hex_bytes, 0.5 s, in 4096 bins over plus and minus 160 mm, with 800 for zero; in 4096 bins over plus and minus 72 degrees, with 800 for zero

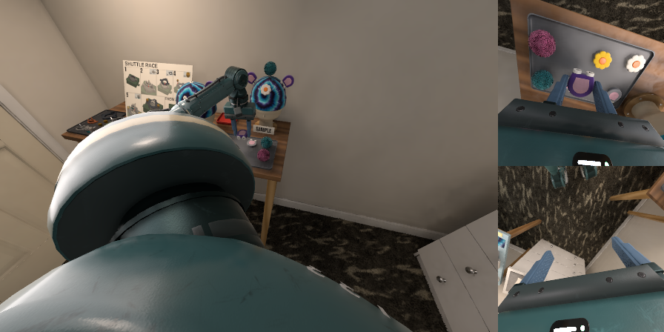R 338 67 107, 0 100 0, -49 0 87, 110. L -27 381 584, 6 100 0, -97 6 22, 46. Base. Head 61 44. Camera 1336, 0 70 71, 100 0 0

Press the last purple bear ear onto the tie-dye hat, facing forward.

8008008008008008000007AB8F55CA86D7287E3AAF800800800800800
